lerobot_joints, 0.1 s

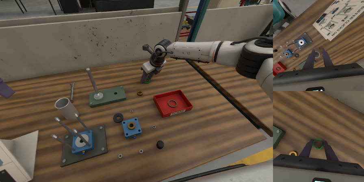R joints 88 29 -106 66 -89 54 13, 657 -183 16, 32 15 -94, 42 -91 0, 48. L joints 111 58 -83 103 107 -111 -153, 415 296 274, 0 0 -100, 38 93 0, 30. Torso joints 367. Base. Camera 147 -16 494, 66 -14 -74, -20 -98 0
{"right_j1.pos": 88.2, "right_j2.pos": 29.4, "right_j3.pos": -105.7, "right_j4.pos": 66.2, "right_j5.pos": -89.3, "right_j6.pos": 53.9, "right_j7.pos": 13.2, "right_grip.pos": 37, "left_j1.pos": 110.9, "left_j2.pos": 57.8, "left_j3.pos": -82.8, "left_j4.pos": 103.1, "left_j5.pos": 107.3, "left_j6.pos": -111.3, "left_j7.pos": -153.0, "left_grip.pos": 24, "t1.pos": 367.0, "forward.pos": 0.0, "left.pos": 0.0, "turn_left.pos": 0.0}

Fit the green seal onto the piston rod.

{"right_j1.pos": 89.0, "right_j2.pos": 29.7, "right_j3.pos": -105.5, "right_j4.pos": 66.8, "right_j5.pos": -89.1, "right_j6.pos": 54.7, "right_j7.pos": 13.4, "right_grip.pos": 19, "left_j1.pos": 110.9, "left_j2.pos": 57.9, "left_j3.pos": -82.8, "left_j4.pos": 103.2, "left_j5.pos": 107.3, "left_j6.pos": -111.3, "left_j7.pos": -152.9, "left_grip.pos": 24, "t1.pos": 367.1, "forward.pos": 0.1, "left.pos": 0.0, "turn_left.pos": 0.0}
